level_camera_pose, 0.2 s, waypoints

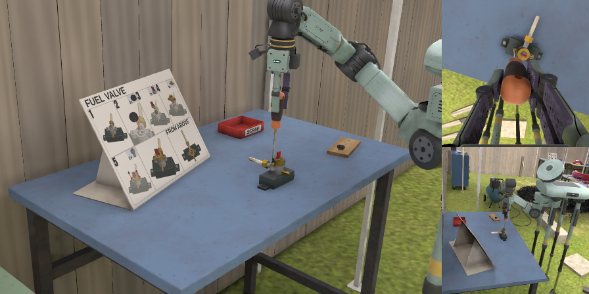R 165 393 1390, 0 100 0, 35 0 94, 32. Base. Camera 631, 1 35 94, 100 -3 0
R541598598500600500535500594032 B500500500

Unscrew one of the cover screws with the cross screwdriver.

R541598598499600500492500600000
